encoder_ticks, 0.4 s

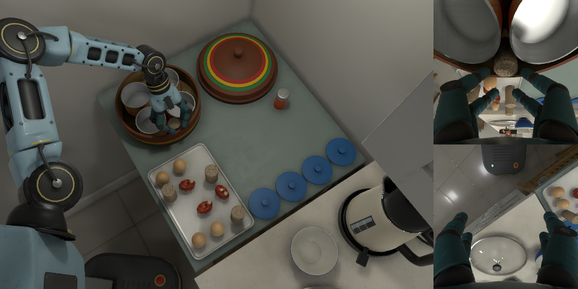R joints 72 11 -66 111 80 -115 3, 348 17 1098, 0 0 -100, 0 100 0, 112, tips 19 -66 131, 19 66 131, -19 66 131, -19 -66 131. L joints 56 123 -98 103 -46 50 -10, 226 536 945, 25 -34 -91, 81 59 0, 45, tips 18 30 131, 19 -32 131, -19 -18 128, -19 18 128. Torso joints 780. Base. Camera 382 92 1898, -3 38 -93, 100 8 0
2868,2176,1302,3306,2954,739,2085,112,19,-66,131,19,66,131,-19,66,131,-19,-66,131,2691,3444,930,3222,1527,2619,1937,45,18,30,131,19,-32,131,-19,-18,128,-19,18,128,780,0,0,2048

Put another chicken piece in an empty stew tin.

2868,2176,1302,3304,2954,739,2083,112,19,-66,131,19,66,131,-19,66,131,-19,-66,131,2632,3439,1087,3350,1394,2678,1934,43,18,30,131,19,-30,131,-19,-28,130,-19,28,130,780,0,0,2048
